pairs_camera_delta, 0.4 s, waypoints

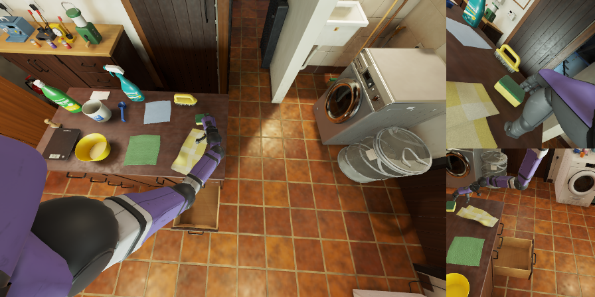R -106 -147 946, -8 2 100, -27 -96 0, 80, tips 15 0 122, 21 95 122, 4 95 123, -13 95 120, -28 95 102. Base. Camera 1476, 0 -36 -93

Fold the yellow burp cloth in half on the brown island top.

position x=+11 y=+27 z=-4 rotation rx=-9.9 ry=-1.1 rz=-13.3 grip=+1 thumb thumb_x=+0 thumb_y=+0 thumb_z=+0 index index_x=+0 index_y=+0 index_z=+0 middle middle_x=+0 middle_y=+1 middle_z=+0 little little_x=+0 little_y=+0 little_z=+0 | base forward=+0 left=+0 turn_left=+0.0
